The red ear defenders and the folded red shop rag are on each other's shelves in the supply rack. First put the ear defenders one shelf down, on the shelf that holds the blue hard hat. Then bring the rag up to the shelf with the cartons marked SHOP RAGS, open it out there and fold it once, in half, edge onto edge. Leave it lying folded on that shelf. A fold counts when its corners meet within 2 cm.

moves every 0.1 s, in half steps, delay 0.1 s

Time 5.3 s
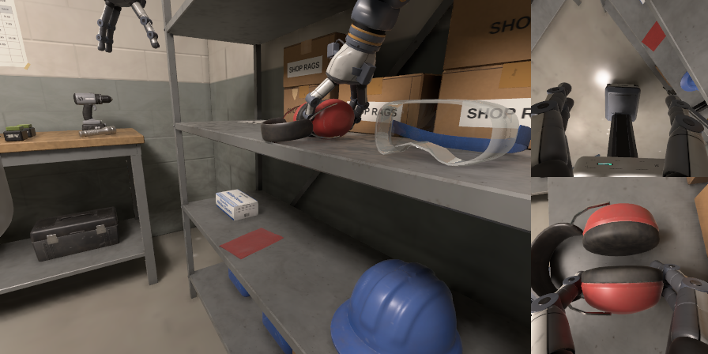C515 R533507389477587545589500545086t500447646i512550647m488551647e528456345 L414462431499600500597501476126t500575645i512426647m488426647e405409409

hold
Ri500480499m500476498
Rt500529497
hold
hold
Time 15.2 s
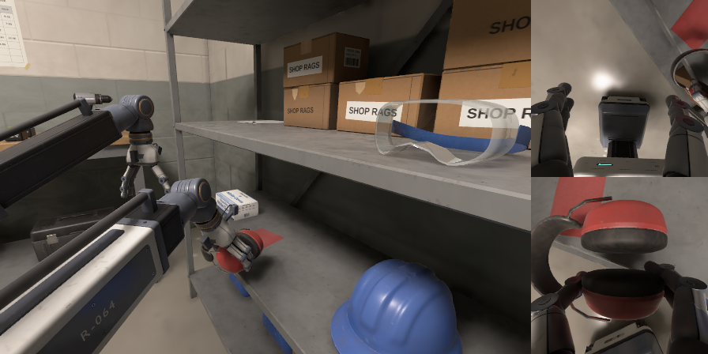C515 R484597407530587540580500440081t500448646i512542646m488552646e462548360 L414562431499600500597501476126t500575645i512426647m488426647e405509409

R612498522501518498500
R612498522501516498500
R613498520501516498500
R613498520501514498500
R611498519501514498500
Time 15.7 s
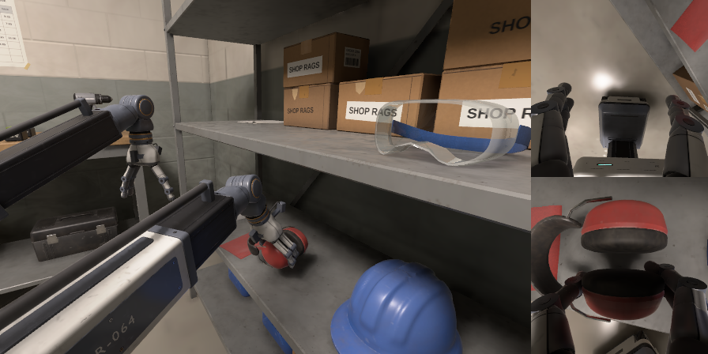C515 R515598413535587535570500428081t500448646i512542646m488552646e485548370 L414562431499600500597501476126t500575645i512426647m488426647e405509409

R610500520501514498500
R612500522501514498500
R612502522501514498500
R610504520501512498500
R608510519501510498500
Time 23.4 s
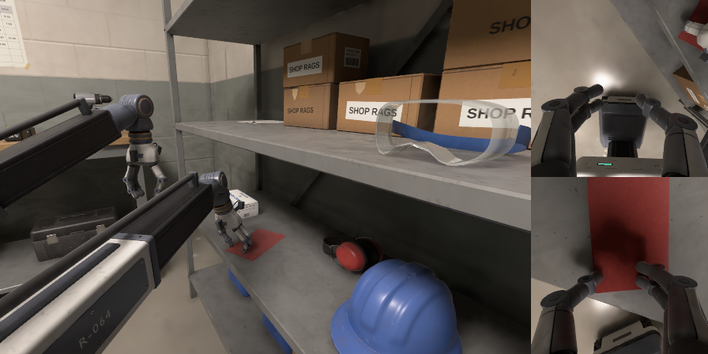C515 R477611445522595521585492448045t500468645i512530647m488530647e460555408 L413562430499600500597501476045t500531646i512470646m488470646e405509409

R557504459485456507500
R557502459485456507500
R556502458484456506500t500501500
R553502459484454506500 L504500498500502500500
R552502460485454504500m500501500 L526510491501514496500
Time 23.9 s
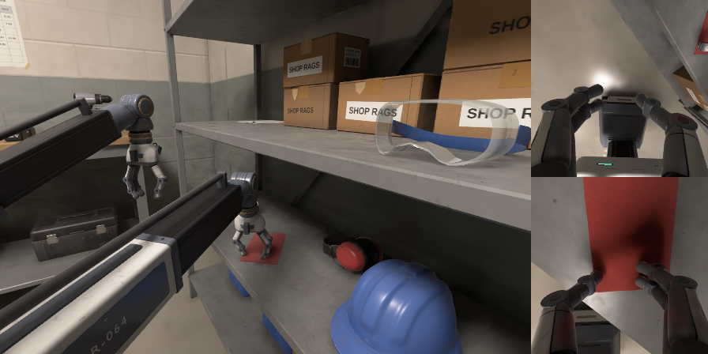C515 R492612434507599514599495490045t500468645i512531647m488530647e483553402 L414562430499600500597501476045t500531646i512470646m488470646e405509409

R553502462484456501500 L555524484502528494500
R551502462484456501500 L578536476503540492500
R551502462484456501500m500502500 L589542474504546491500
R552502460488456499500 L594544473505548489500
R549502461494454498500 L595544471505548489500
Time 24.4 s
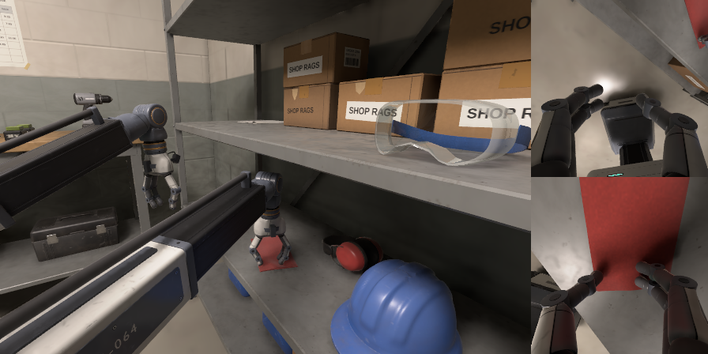C515 R506612424502600502595498530044t500468645i512530646m488530646e496553399 L431571426506600501585496447045t500531645i512470646m488470646e418518403

R549502461498452499500 L595542471505548489500
R549502461500452500500 L594544473508548489500
R549500461500454500500m500502501 L594544473508548489500
R548500463500454500500t500500501 L595544471508548489500
R545502463500454500500 L594544473511548488500
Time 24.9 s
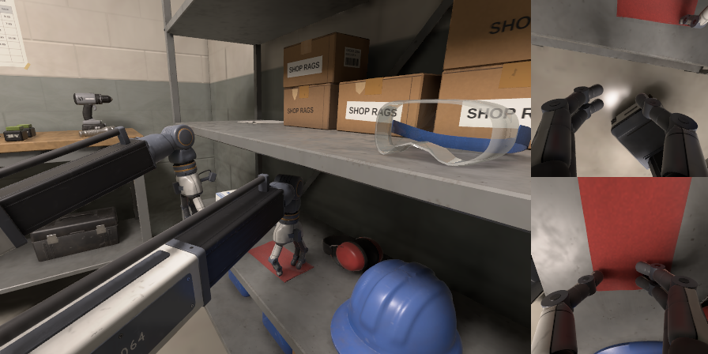C515 R518612415502600502574498567045t500469645i512530646m488531646e507553391 L457583419516599502553493416045t500531645i512470646m488470646e435529397

R545502463500454500500 L594544473512548489500
R544502465498452499500 L593544472512548489500
R543502466498452499500t500499500 L594542473512548489500
R543502466500454500500m500500501 L594544473514548490500
R539502469500456500500t500498500 L591542473515546489500
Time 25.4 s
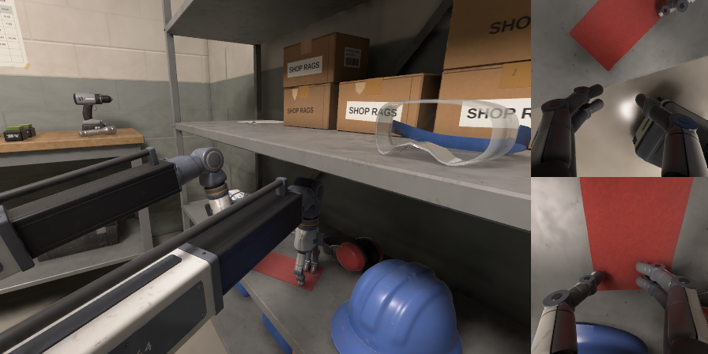C515 R529612407501600502540498592044t500469646i512531646m488531647e516553383 L483595412525597503511500401045t500531645i512470646m488470646e452540391

R533502474500462500500 L576536478514538490500
R524502480500470500500 L559526482512528494500
R514502487 L532514488506516495500
R505502493m500500499 L511502495
hold
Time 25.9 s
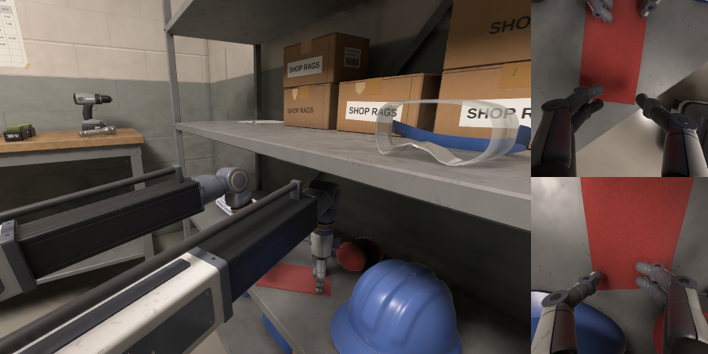C515 R536612402500600503516497599045t500469646i512531646m488531647e521553380 L498603407532595504484510402045t500531645i512470646m488470646e461547388

L498498499500500500500
Rt500498500
hold
Rm500500501 L500500500
R499502497500498500500 L507514507501504496500
L513528514500508490500
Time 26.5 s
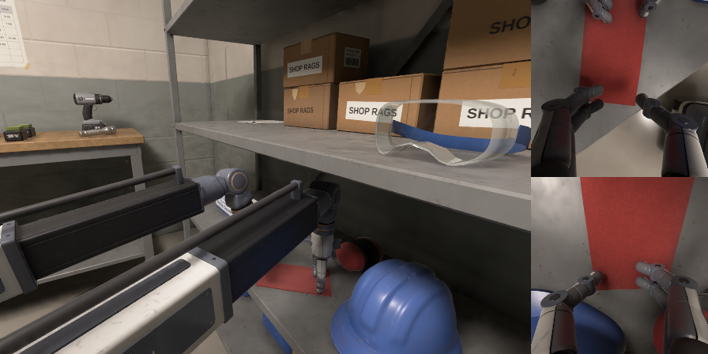C515 R536612402500600503516497599045t500468645i512531646m488531647e521553380 L499604408533594504483510402045t500531645i512470646m488470646e461548388

L509534511501506491500
L502528504
L500524500
Rt500498501 L498520499
L498510499
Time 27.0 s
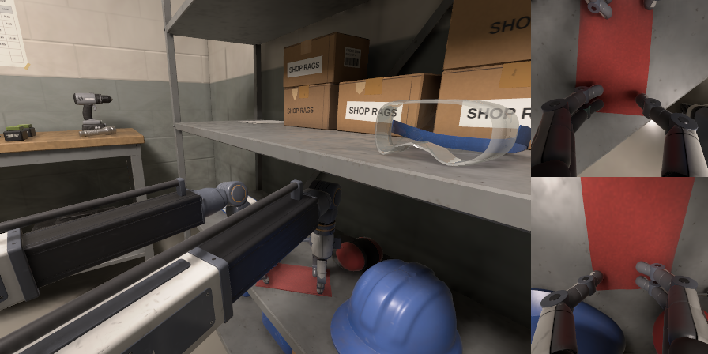C515 R536612402501600503515497599045t500468645i512531646m488531647e521553380 L500612409537593503481511402045t500531645i512470646m488470646e460556390

hold
Rm500499500
hold
L500498500
L500502500
L500504500
Lt500501500
L498502499
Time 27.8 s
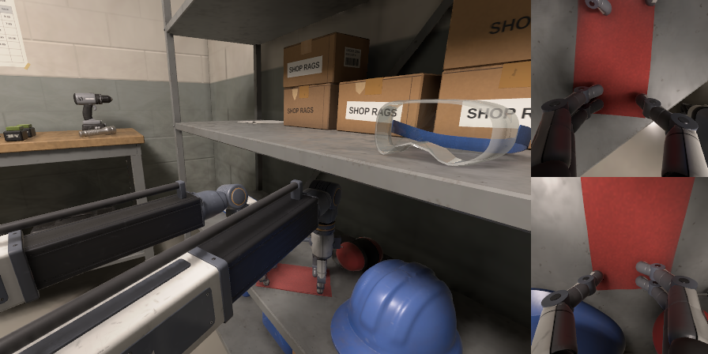C515 R536612402500600503515497599045t500468646i512531646m488531647e521553380 L501613409537593503481511402044t500531645i512470646m488470646e460556390

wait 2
Rt500508500i500492500m500491500 Lt500493500i500508500m500508500
Rt500512500i500488500m500488500 Lt500489500i500512500m500512500
Rt500512500i500488500m500488500 Lt500489500i500512500m500512500
Rt500503500i500499500m500499500 L500502500t500495500i500503500m500503500
Rt500506498i500496499m500496499 Lt500496499i500503499m500504499
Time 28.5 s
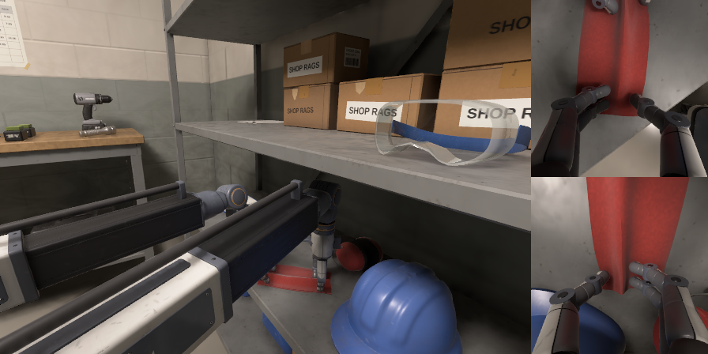C515 R536612402501600503515497599024t500479646i512520647m488520647e521553380 L501613409537593503481511402024t500521645i512481646m488479647e460556390

Rt500510497i500493498m500492498 Lt500492497i500506498m500508498
Rt500512496i500491497m500490497 Lt500490497i500508498m500510498
Ri500493498m500493498
Rt500505498i500495499m500495499 Lt500495499i500505499m500506499
Rm500496500 Lt500496499i500504499m500505499
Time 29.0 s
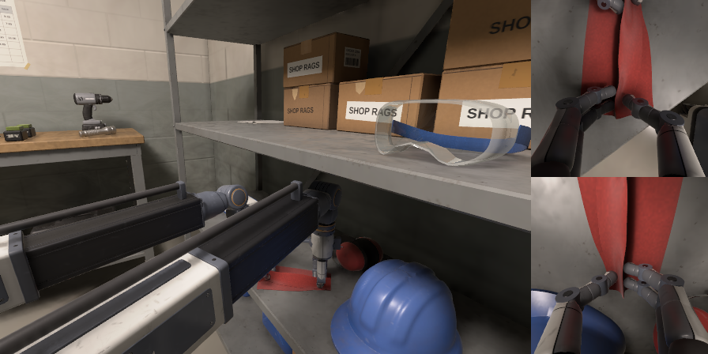C515 R536613402500600503515497599006t500490642i512513644m488512644e521553380 L501614409537593504481511402006t500511642i512488644m488488644e460556390

Rt500503500i500497500 Lt500496499i500504499
Ri500497500m500496500 Lm500503500
Rt500503500i500497500 Lt500499500i500502500
Lt500501501i500500501m500501501
Rt500501501i500498500m500498500 Lt500503502i500499501m500499501
R500498500t500500501i500499500 L498498499i500498501
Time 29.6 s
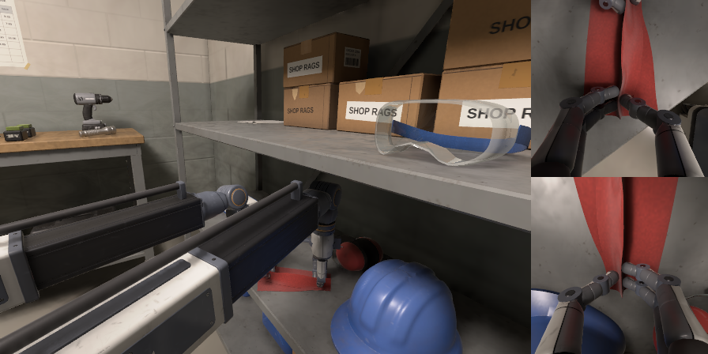C515 R536612402500600503515497599003t500491643i512511645m488511645e521553380 L501614409537593503481511402000t500509642i512491644m488491644e460556390

R500494500t500497501i500502500m500501500 L498494499t500505502i500496501m500496501
R499490497t500493502i500505501m500505501 L498490499t500507502i500494502m500493502
R499488497t500492502i500505501m500506501 L498488499t500507502i500494502m500493502
R498488499 L498490499
Ri500502501
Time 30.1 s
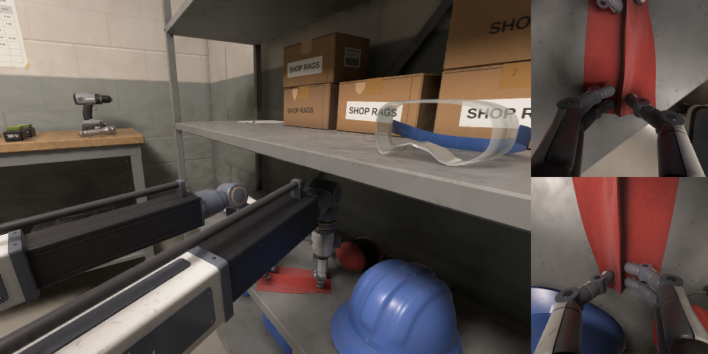C515 R536611402500600503515497599016t500483645i512516646m488516646e521552380 L500612409537593503481511402016t500517645i512485647m488484646e460555390

Rt500499500
Rt500504500i500497500m500496500 Lt500496500i500505500m500504500
Rt500505500i500495500 Lt500495500m500505500
Rt500505500i500495500m500495500 Lt500495500i500506500m500505500
Rt500505500i500495500m500495500 Lt500495500i500506500m500505500
Rt500505500i500495500m500495500 Lt500495500i500506500m500505500
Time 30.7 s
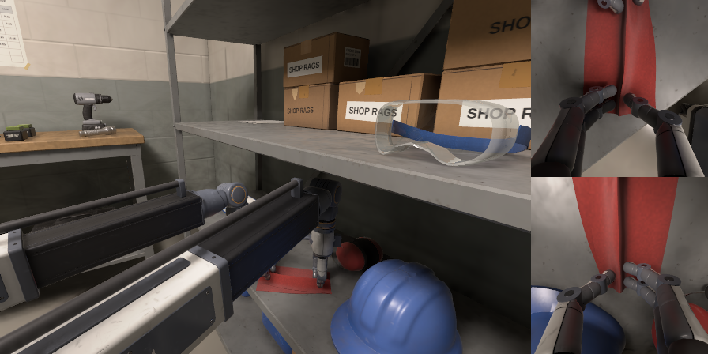C515 R536611402500600503515497599008t500487646i512512647m488512646e521552380 L500612409537593503481511402007t500513646i512489647m488488647e460555390

Rt500505500i500495500m500495500 Lt500495500i500506500m500505500
Rt500506500i500495500m500495500 Lt500495500i500506500m500505500
Rt500507500i500494500m500494500 Lt500495500i500506500m500505500
Rt500502499i500493499m500493499 Lt500494500m500506500
Ri500492499m500492499 Lt500497499i500504498m500504499
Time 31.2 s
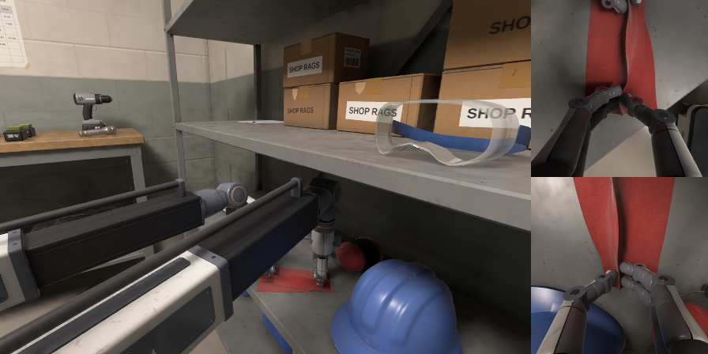C515 R536610402500600503515497599002t500490648i512508648m488509648e521551380 L500612409537593503481511402000t500509647i512495648m488493648e460555390

Rt500509497i500495498m500495498 Lt500492496i500508496m500506497
Rt500514495i500494497m500493497 Lt500487494i500511495m500510496
Rt500518493i500491495m500491495 Lt500484493i500513494m500512495
Rt500517492m500489495
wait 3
Ri500489495
hold
hold
R500488500 L498486499
R498478499 L498476499
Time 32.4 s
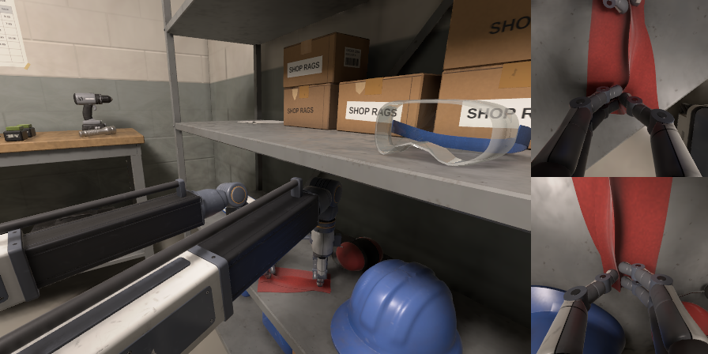C515 R536610402500600503515497599000t500490647i512507648m488508648e521551380 L500612409537593503481511402000t500508647i512496648m488495648e460555390

R498474499 L498472499
R498476499 L500474500
R500484500 L498484499
L498492499
hold
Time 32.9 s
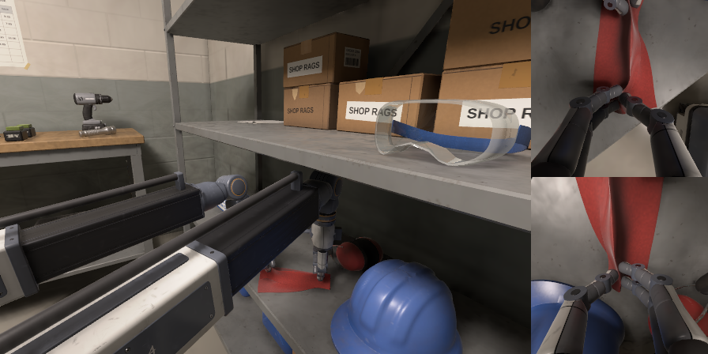C515 R536606402500600503515497599000t500490647i512507648m488508648e521548380 L500607409537593503481511402000t500508647i512496648m488494648e460551390

hold
R498496499
hold
R497496498
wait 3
R498504499
R498514499
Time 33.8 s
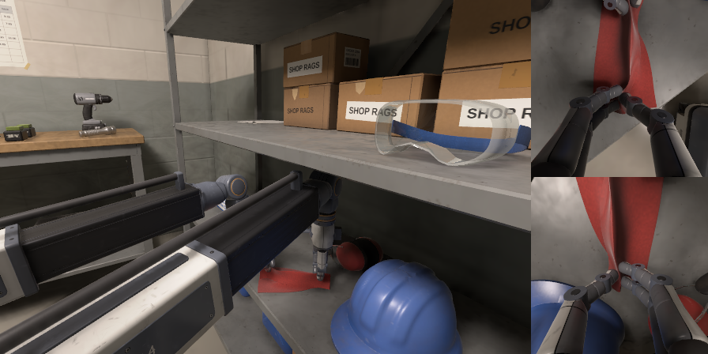C515 R536606402500600503515497599000t500490647i512507648m488508648e521548380 L500607409537593503481511402000t500508647i512496648m488494648e460551390

R498520499
R498518499i500490495m500489495
R498508499t500510495i500494497m500494496
Rt500500497i500503498m500502498
Rt500492498i500509499m500508499
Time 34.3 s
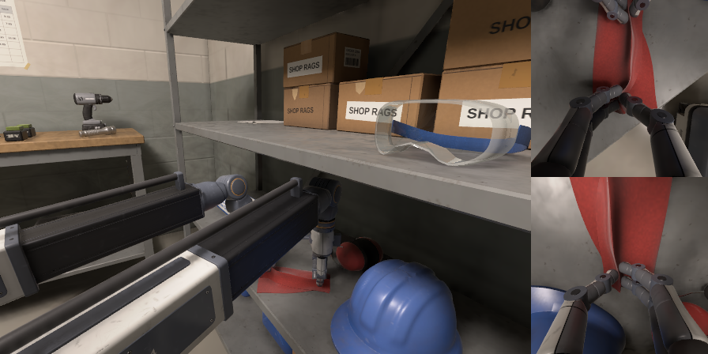C515 R535610402500600503515497599001t500490647i512508647m488509647e521551380 L501607409537593503481511402000t500508647i512496648m488494648e460551390

Rt500491499i500510499m500509499
Rt500492500
Rt500497500m500503500
hold
Ri500500501
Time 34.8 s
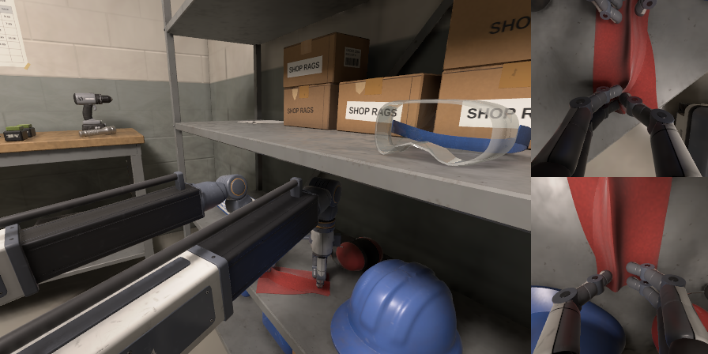C515 R536610402500600503515497599019t500481645i512518647m488517646e521551380 L500607409537593503481511402000t500508647i512496648m488494648e460551390

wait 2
R500502500
R500508500
R498510499
R498508499t500495500i500504499m500505500
R498506499t500485500i500514499m500514500
Rt500473500i500525499m500525500
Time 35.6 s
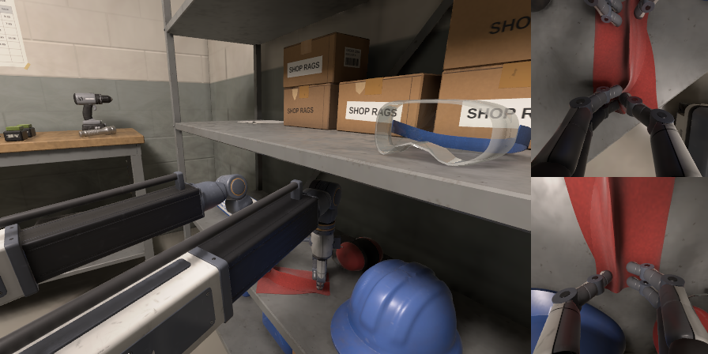C515 R536612402500600503515497599021t500481644i512519646m488519646e521553380 L500607409537593503481511402000t500508647i512496648m488494648e460551390

Rt500465499i500533499m500533499
Rt500468498i500529498m500530498
Rt500475497i500517498m500523497
Rt500485498i500501500m500514498
Rt500506502i500493502m500495501
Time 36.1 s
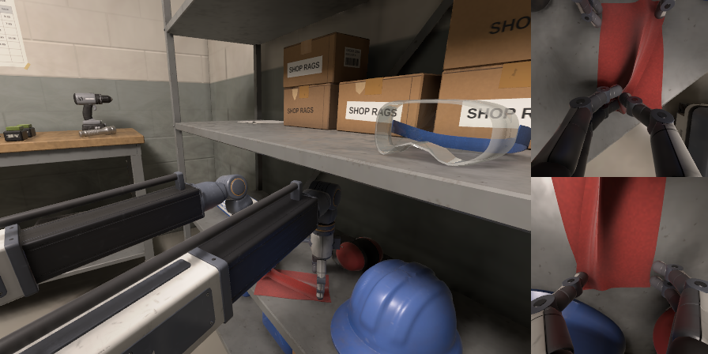C515 R535613402500600502515498599097t500442642i512555645m488556644e521554380 L501607409537593503481511402000t500508647i512496648m488495648e460551390

R498498499500500500500t500519503i500488502m500485502
Rt500513503i500494501m500490502
Rt500505501i500497500m500494501
Rt500499501m500498501
hold
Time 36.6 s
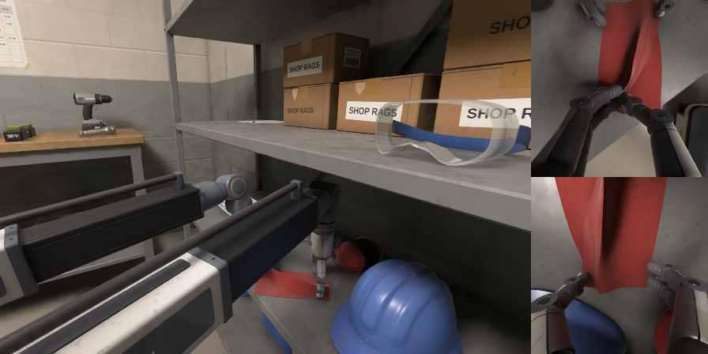C515 R536612402500600501515499599078t500451645i512545646m488547646e521553381 L500607409537593503481511402000t500508647i512496648m488495648e460551390

Rt500503500
R498500499t500502500i500497500m500497500
R497486498503500502500t500507500i500493500m500493500
R492472497505502506500t500512500i500489499m500490499
R483470496507502517500t500512499i500490499m500490499
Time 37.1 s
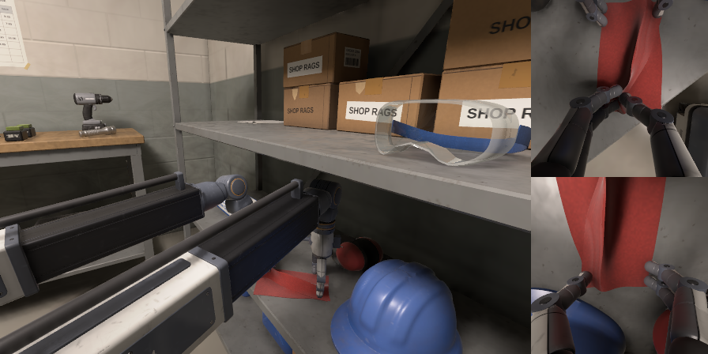C515 R535610402498600503516498599065t500457645i512539646m488540647e521551380 L501607409537593503481511402000t500508647i512496648m488495648e460551390

R475478495509502526500t500511499i500490499m500490499
R473490493509502528500t500500501i500500501m500500501
R474498492509502528500t500499501i500503501m500502501
R479508495508502523500
R486514495504502515500
